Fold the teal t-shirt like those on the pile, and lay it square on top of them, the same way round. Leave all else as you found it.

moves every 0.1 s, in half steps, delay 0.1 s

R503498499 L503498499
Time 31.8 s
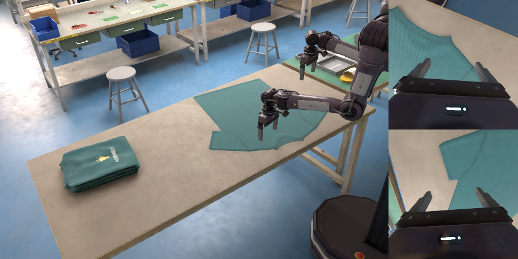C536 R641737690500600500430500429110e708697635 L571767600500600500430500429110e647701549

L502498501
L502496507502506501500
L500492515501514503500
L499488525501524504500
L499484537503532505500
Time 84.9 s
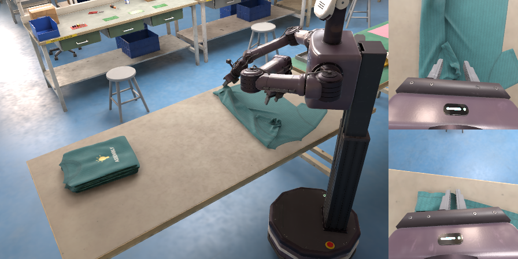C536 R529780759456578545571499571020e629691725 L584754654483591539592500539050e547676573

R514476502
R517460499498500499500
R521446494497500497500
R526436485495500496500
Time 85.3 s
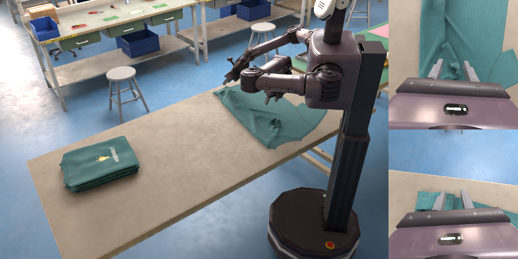C536 R532776759456578544571500571036e633689726 L584754654483591539592500539050e547676573

R532432477494500494500
R541434469492500491500
R552440460490500491500
R563446452490500491500
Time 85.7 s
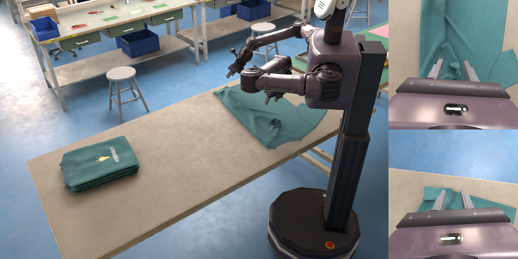C536 R539762755459582541571500571036e640682727 L584754654483591539592500539050e547676573

R566454449490500491500
R544472466494500492500
R517490486
hold
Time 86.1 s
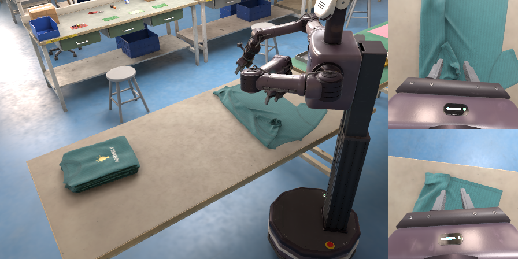C536 R551752746464586536571500571036e648676728 L584754654483591539592500539050e547676573

hold
hold
hold
hold
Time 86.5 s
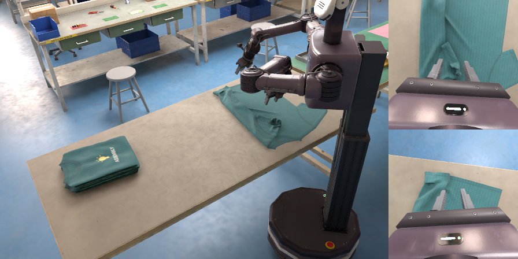C536 R551753746465587536571499571036e648676728 L584754654484591539592500539050e547676573

R501496496
hold
R501498496
hold
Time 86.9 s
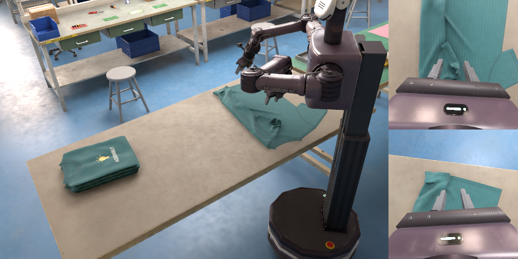C536 R551753746465587536571499571036e648676728 L584754654483591539592500539050e547676573

hold
R503498478499498502500 L486498485502494501494
R503498457497494501500 L467500473502490501500
R503498444497492501500 L456500466500488500500
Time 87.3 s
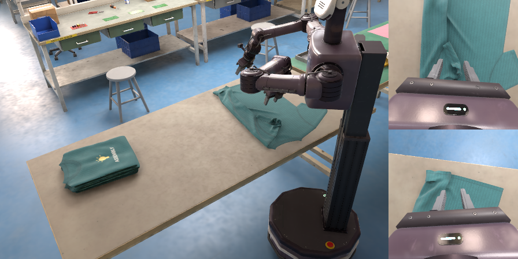C536 R551753743464587535570500572036e648676727 L582754652482590539591500541050e547676572

R502498440497492501500 L453500462500486500500
R505500437497492501500 L449500461501484503500
R504500432497490501500 L445500460501484503500
R506500426497490501500 L440500456501482503500
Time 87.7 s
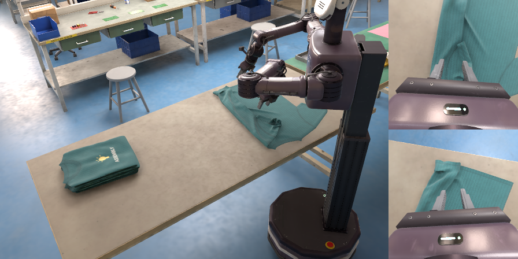C536 R551753730461587531565502576036e649675727 L571754644477590537586501551044e544676562

R504500420496488501500 L435500453501480503500
R503500415496488501500 L432502450499480502500
R504500411496488501500 L429502447499480502500
R505500409496486501500 L427502446501478503500
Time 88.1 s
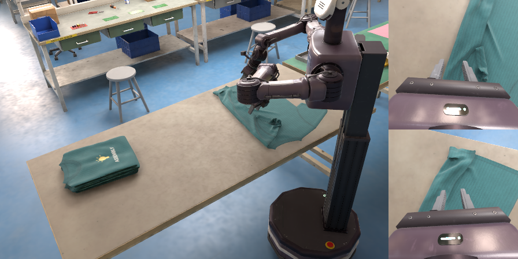C536 R552753713458587525558505581036e648677728 L556755634471590534578501563044e541675549

R504502405495486503500 L423500443501478503500
R505502401497486503500e463516499 L422500440501476503500
R507502397496486501500e452518500 L420502440501476503500
R505498397496486501500 L416502439501476503500
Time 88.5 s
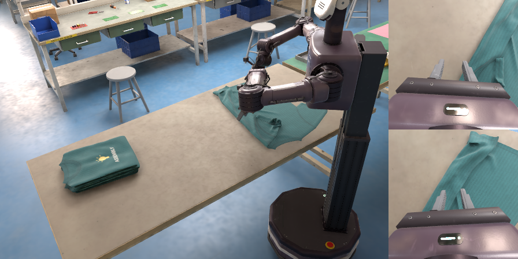C536 R553754689454587516548509587036e640681727 L537755620463589528564502577044e542675531

R507502395496486501500 L413500437501474503500
R506502393495484503500 L413500435501474503500
R506502393495484503500 L416500434501474503500
R508502394496484501500e414532473 L416502434501474503500e512494462
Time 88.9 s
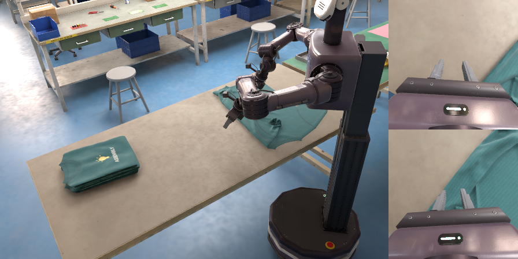C536 R554754669452587509539512591036e630686726 L519756608458588522550502587044e544675522

R508500392496484501500e403516468 L413502435501474503500
R506500393495486503500e395496459 L413500435501474503500
R506500393495486503500e391480452 L417500437501476503500
R507500395496484501500e392466442 L419500437501476504500
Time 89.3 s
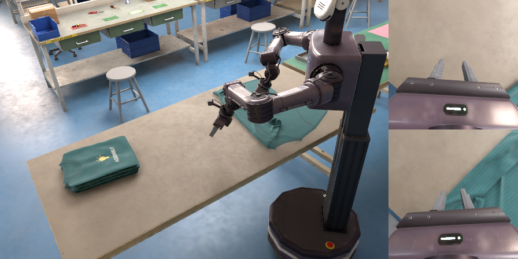C536 R556755643450586499527517595036e603688716 L498756592453587513530502595044e547673513

R509500398496484501500e398458431 L421500438501476504500
R507500402496486501500e407456423 L422502440499476502500
R507500404496486501500e418450414 L423500443501476503500
R507500408496486501500e430450415 L429500447501478503500
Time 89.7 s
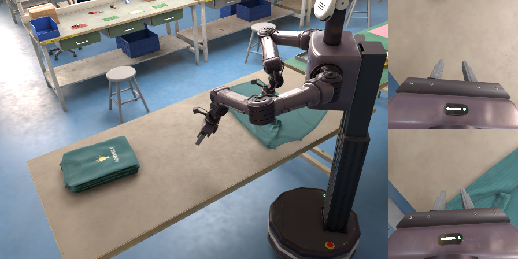C536 R557755624450586492517519597036e586681704 L482757580450586505514502599044e548674512

R509500411496488501500e442466417 L431500447501478503500
R510500415495488503500e455472421 L436498451501480503500
R510500421495488503500e465480431 L439498454499480502500
R508500427497488501500e475496438 L442498457499482502500
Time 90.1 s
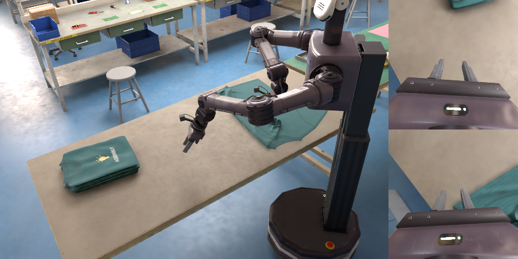C536 R558756605449585484508522597036e573672684 L467757568449586498498501600044e547675513

R506500433497490501500e483510447 L447498461501484504500
R507498437496490501500e487512460 L452498464501484503500
R508498442496490501500e490508465 L456498466499486502500
R507498450497492501500 L459498471499488502500
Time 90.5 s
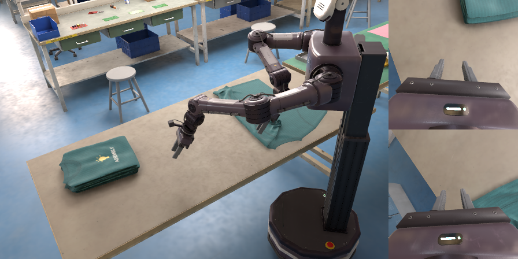C536 R559756590451584479500524597036e568673671 L455758560448585492485500599044e545676518

R505498456497494501500 L466498475499488502500
R504500474 L481496486
R505498491
R504498501
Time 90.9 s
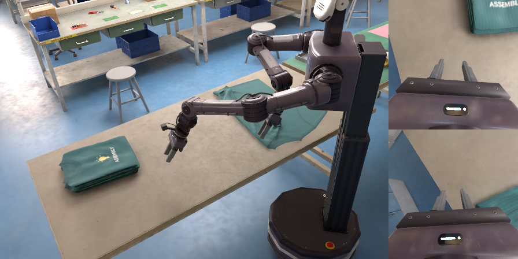C536 R559756582451584476496525597036e567674663 L448758555449585489479500598044e544677522

hold
hold
hold
L503498503
R503500505 L505498506
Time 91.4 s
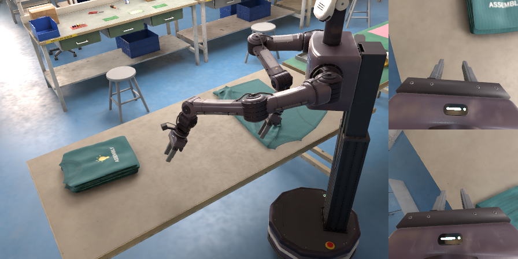C536 R559756582451584476496526597036e567674663 L448758555448585489479500598044e544677522

L504498508
R503500505
hold
hold
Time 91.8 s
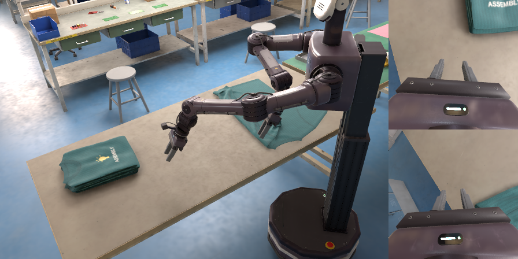C536 R559757583451584476496526597036e567674664 L448758556448585489479500598044e544677523

hold
B500500497
B499501491
B499502483
B499504474
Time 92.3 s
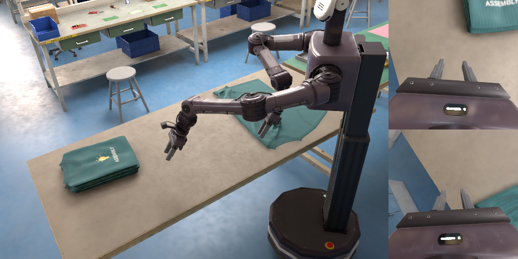C536 R559757584451584477498526597036e568674665 L448758559448585490481500598044e543677524

B498505466
B497506459
B497506452
B498507445
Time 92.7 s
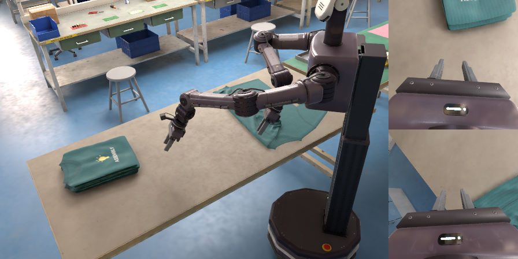C536 R559757591448584482509526596036e575674670 L445758579447585495492500600044e537677532

B497508438
L504498501 B497509433
B496510429
B496510426
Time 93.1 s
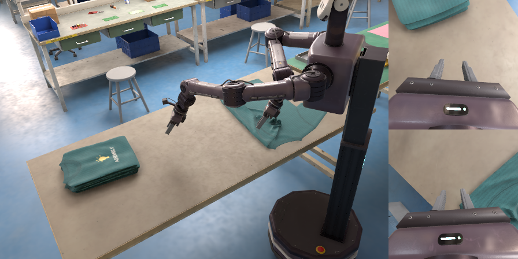C536 R560757604446584493527526593036e591674678 L447758614447585506511500599044e528677550

B496510423
B496511420
B496511419
B496511418
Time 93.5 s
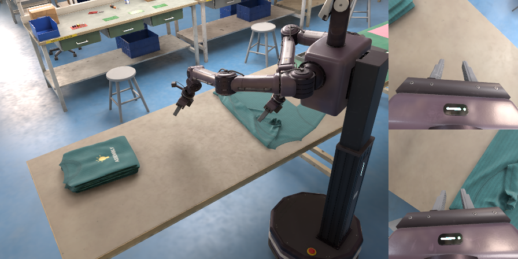C536 R565757619446584506548526584036e612674684 L458758656450585518534500594044e521677573

B496511419
B496511420
B496511422
B496510424
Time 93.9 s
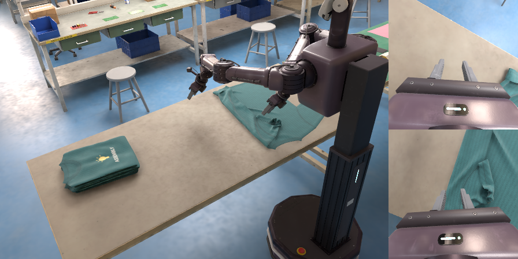C536 R574757633449584519567526569036e636674684 L479758695456585530556500583044e520677600

B497510428
B497509433
B497508438
B497507444
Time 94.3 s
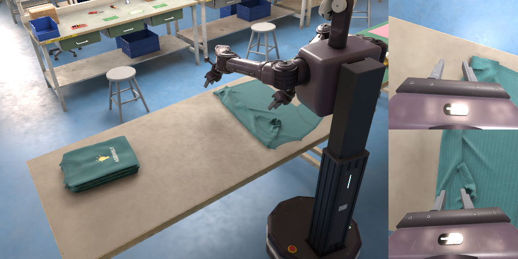C536 R586757644455584531582526551036e661674678 L508758727464585539574500567044e527677627

B497507451
B498506458
B498505465
B498503472
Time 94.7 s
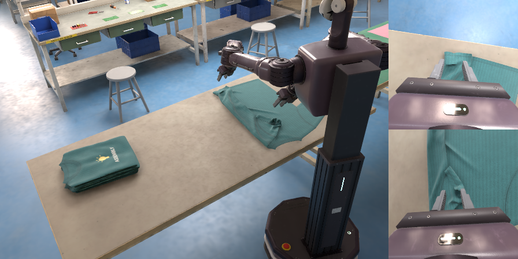C536 R593757648459584536588526541036e670674673 L525758740469585543582500557044e531677638

B499502480
B500501489
hold
hold
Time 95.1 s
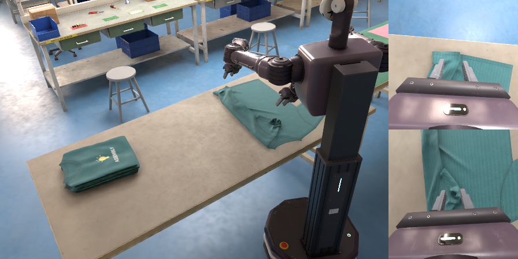C536 R596757650461584538590526536036e675674671 L533758745472585545585500553044e535677644

hold
hold
hold
R501516496498498499500
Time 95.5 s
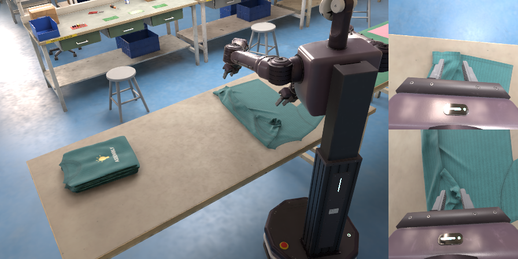C536 R596757650461584538590526536036e675674671 L533758745472585545585500553044e535677644

R498534493495498496500
R497546491494498494500
R495550490494496494500
R497546491495496494500
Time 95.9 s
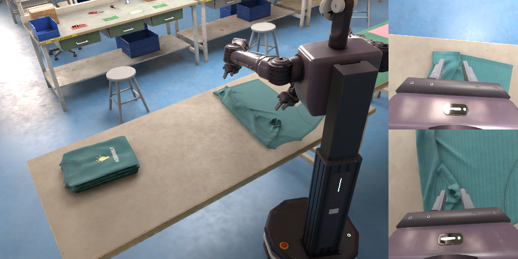C536 R595765649463586534590524537036e674678670 L533758745472585545585500553044e535677644

R499538491495498496500
R498530493495498496500
R499526496
R499526497497498497500
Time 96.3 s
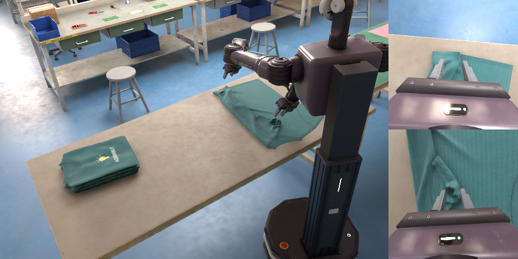C536 R594773648465589530590522538036e673682669 L533758745472585545585500553044e535677644

R499528497495498496500
R499524497
R501520498496500499500
R501510498498500499500
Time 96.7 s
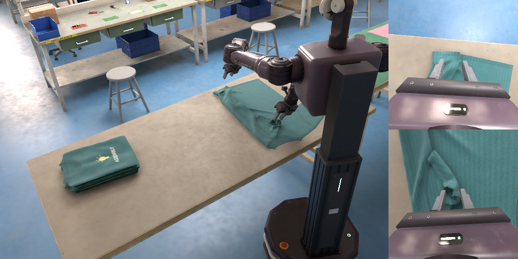C536 R593779647467590527590521538036e672686669 L533758745472585545585500553044e535677644

R503502499
hold
hold
R503500497500500500465
R505500497
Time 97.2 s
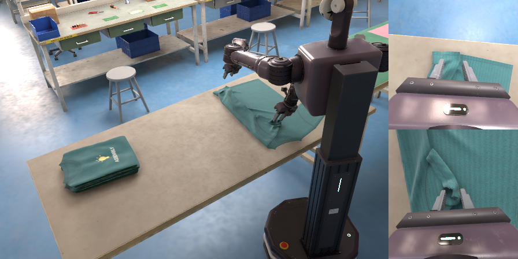C536 R593780647467591527590521538036e672686669 L533758745472585545585500553044e535677644

hold
R504498499
hold
hold
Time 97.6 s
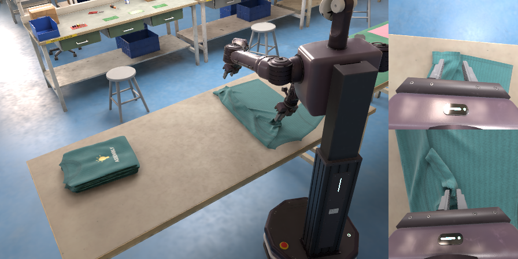C536 R594780647467591527590521538004e673686669 L533758745472585545585500553044e535677644

hold
R501498498
hold
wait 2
R506494500497500510500
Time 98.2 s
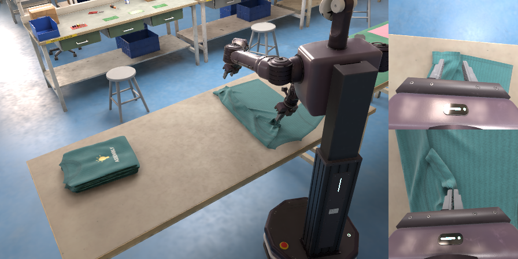C536 R594780647467591527590521538003e673686669 L533758745472585545585500553044e535677644

R512488502492500519500
R520486504488498524500
R524490505485498527500e594486508
R524494505482498530500
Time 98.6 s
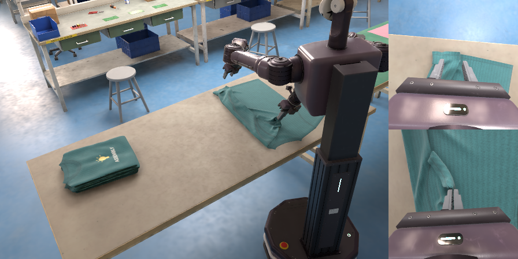C536 R597778648456587521586535537003e684685671 L533758745472585545585500553044e535677644

R524500505482498530500
R524506505485498527500
R524510503486498525500
R520512502487496523500e568528477
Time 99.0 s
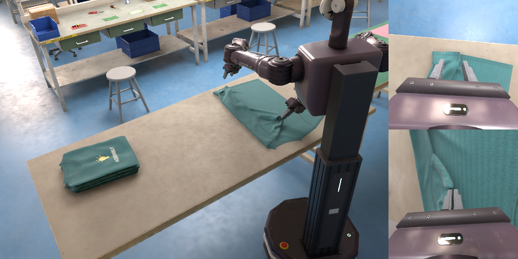C536 R602779650438578510576556532003e704685670 L533758745472585545585500553044e534677644

R516510503489496522500e561536473
R508506500e535526482
R504502499499500504500
hold
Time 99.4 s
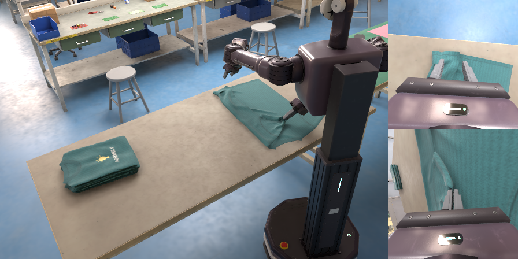C536 R604781650429571504568567529003e716691665 L533758745472585545585500553044e534677644

hold
hold
hold
R501498498499500502523
hold
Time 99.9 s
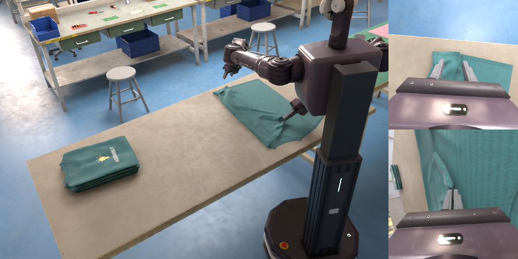C536 R604781651429571504569567529003e716691665 L533758745472585545585500553044e535677644

hold
hold
hold
hold
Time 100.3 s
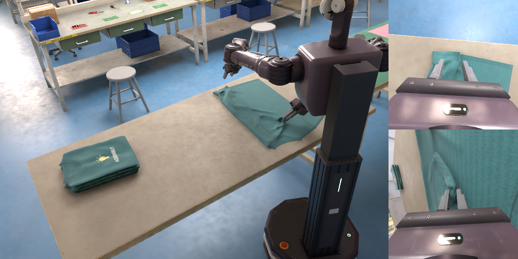C536 R604781651429570504568567529023e716692665 L533758745472585545585500553044e535677644

R503498499
R504496499
R508492500501500498500
R515488500502500494500
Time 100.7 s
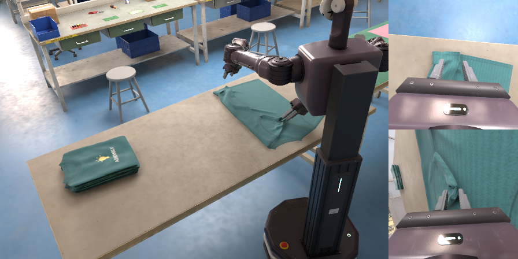C536 R604781651429570504568567529026e716691665 L533758745472585545585500553044e535677644

R518480501505500491500
R518472501509502486500
R515466505512504481500
R510462503516504476500
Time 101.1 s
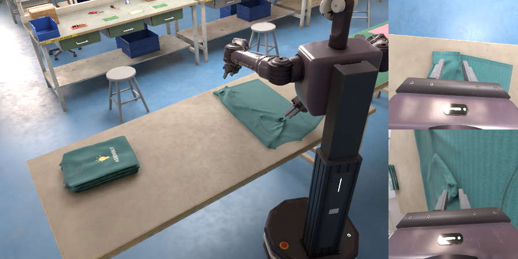C536 R608777651434575507573561531026e717687665 L533758745472585545585500553044e535677644

R501462503518504474500
R489462503518504474500e418458527
R485468502517504480500
R489482501
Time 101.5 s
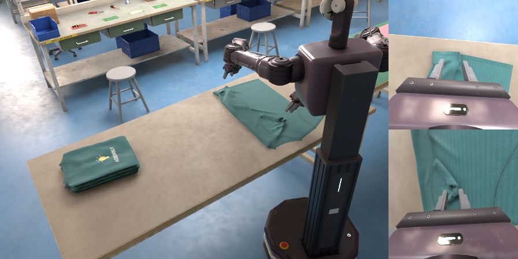C536 R608769652449584519583543535026e706678670 L533758745472585545585500553044e534677644

R498494499503500497500
hold
hold
R495502496497506497530
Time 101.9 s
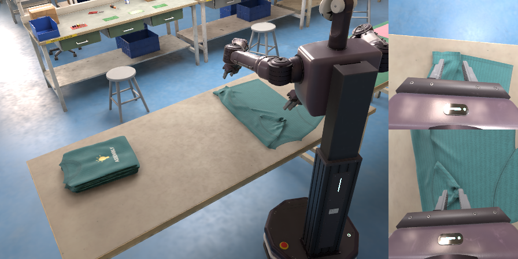C536 R606766653453585523585538536026e700676671 L533758745472585545585500553044e534677644

R487504496494512494500
R482506497490516491500
R482506499488520490500
R480508496488522490500
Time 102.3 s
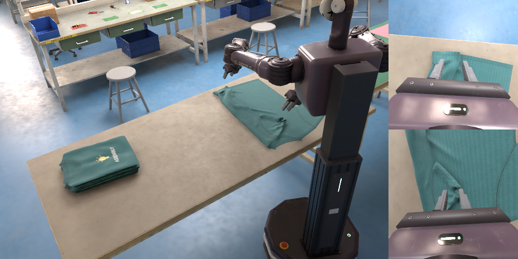C536 R604767653458588522589535528034e694677672 L533758745472585545585500553044e534677644

R478508495488524490500
R476506497487526488500
R474508496485526487500
R474508496485526487500
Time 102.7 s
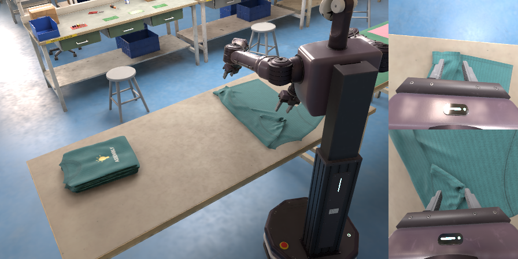C536 R598770652471594519596528505056e679681671 L533758745472585545585500553044e534677644

R474508496486528485500
R475508494484528485500
R473508492485526487500
R475506494487526488500e448492484
